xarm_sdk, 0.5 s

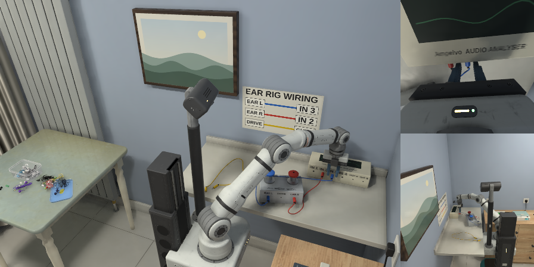R 484 523 64, 0 0 -100, 100 -2 0, 28. Base. Camera 467 -901 1144, -37 76 -53, 91 40 -6
arm.set_servo_cartesian([484.2, 523.0, 63.6, -180.0, 0.0, 89.1])
arm.set_gripper_position(215)
base.move(0.0, 0.0, 0.0)

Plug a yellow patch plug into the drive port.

arm.set_servo_cartesian([475.4, 504.1, 127.1, -180.0, -0.1, 78.4])
base.move(0.3, 0.0, 0.0)
